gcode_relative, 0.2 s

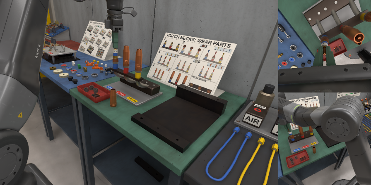R 653 238 223, -1 0 -100, -52 -85 0, 7. Base. Camera 55 -346 390, 73 52 -45, 60 -80 5

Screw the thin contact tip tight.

G91 G1 X-0.7 Y0.0 Z-0.2 A-0.1 B-0.3 C-25.8 S0.0
